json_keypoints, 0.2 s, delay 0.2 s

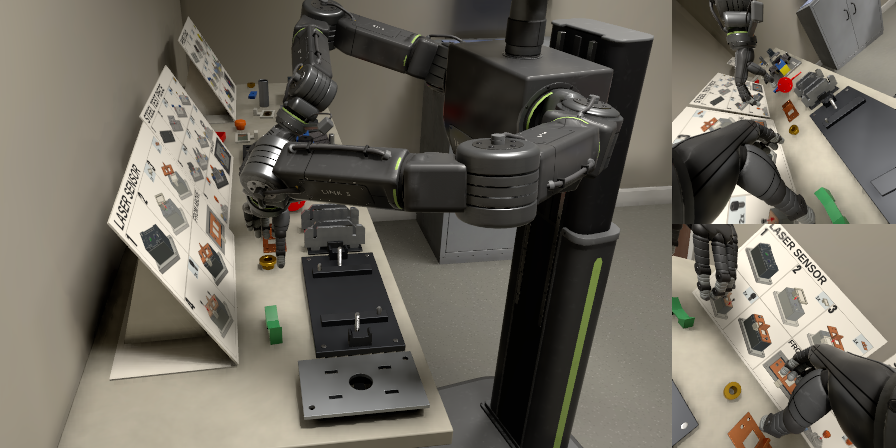R 494 -114 154, 0 0 -100, 100 9 0, 54, tips 13 6 105, 17 73 105, 3 73 105, -10 73 102, -23 75 92. L 533 101 148, 0 -1 -100, 8 100 -1, 81, tips 12 8 104, 17 -88 105, 3 -87 105, -11 -88 103, -23 -86 87. Base. Camera 714 954 644, -28 -84 -47, -95 31 0
{"right": {"points": [494.0, -113.8, 274.1, 456.9, -117.2, 154.1, 531.0, -110.7, 154.1], "thumb": [12.7, 6.1, 104.7], "index": [17.5, 72.8, 105.5], "middle": [3.4, 73.3, 105.3], "ring": [-10.2, 73.4, 102.0], "little": [-22.9, 74.8, 91.8]}, "left": {"points": [533.7, 101.8, 268.0, 537.4, 151.0, 147.6, 529.0, 50.8, 148.4], "thumb": [12.2, 8.1, 104.0], "index": [17.5, -87.6, 104.8], "middle": [3.1, -87.2, 105.5], "ring": [-10.9, -88.3, 102.5], "little": [-23.3, -85.9, 86.9]}, "base": [0.0, 0.0, 0.000]}

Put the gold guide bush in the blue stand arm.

{"right": {"points": [494.2, -115.5, 273.6, 457.0, -118.7, 153.6, 531.3, -112.2, 153.6], "thumb": [12.9, 6.5, 104.5], "index": [17.9, 73.2, 105.4], "ring": [-10.3, 73.0, 102.0], "little": [-23.0, 75.3, 91.9]}, "left": {"points": [533.6, 100.1, 268.2, 537.4, 149.6, 147.9, 528.9, 49.3, 148.5], "thumb": [12.3, 8.2, 104.2], "index": [17.4, -87.7, 105.0], "middle": [3.2, -86.7, 105.4], "ring": [-10.8, -87.7, 102.6], "little": [-23.3, -86.1, 86.9]}, "base": [13.7, 38.7, -0.012]}
